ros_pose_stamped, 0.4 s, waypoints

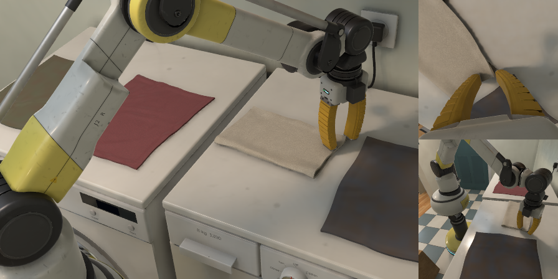R 634 -292 17, 0 0 -100, 86 -51 0, 36. Camera -336 -608 830, 65 44 -62, 50 -86 -8
pose: {position: {x: 0.6344, y: -0.2925, z: 0.0168}, orientation: {x: 0.869, y: 0.495, z: -0.003, w: 0.000}}
gripper: {position: 0.0364}

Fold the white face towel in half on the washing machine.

pose: {position: {x: 0.6292, y: -0.2884, z: 0.0364}, orientation: {x: 0.869, y: 0.495, z: -0.003, w: 0.001}}
gripper: {position: 0.0360}
